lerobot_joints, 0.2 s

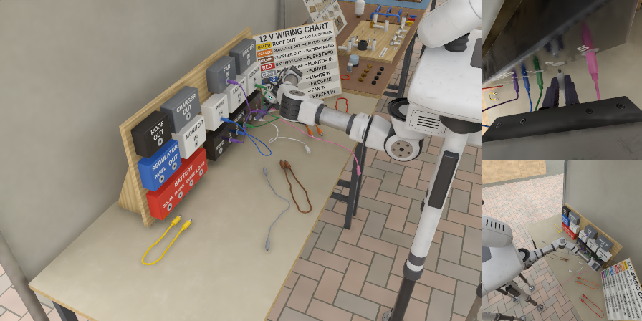R joints -4 95 103 78 118 96 113, 847 -242 67, 48 43 -76, 0 -87 -50, 12. Torso joints 650. Base. Camera 145 1166 1051, 39 -69 -61, -88 -46 -4
{"j1.pos": -3.5, "j2.pos": 95.3, "j3.pos": 103.4, "j4.pos": 77.8, "j5.pos": 118.3, "j6.pos": 96.3, "j7.pos": 113.1, "grip.pos": 11, "t1.pos": 649.8, "forward.pos": 0.0, "left.pos": 0.0, "turn_left.pos": 0.0}

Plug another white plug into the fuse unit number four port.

{"j1.pos": -3.5, "j2.pos": 95.3, "j3.pos": 103.4, "j4.pos": 77.4, "j5.pos": 118.3, "j6.pos": 96.1, "j7.pos": 113.4, "grip.pos": 0, "t1.pos": 649.8, "forward.pos": 0.0, "left.pos": 0.0, "turn_left.pos": 0.0}
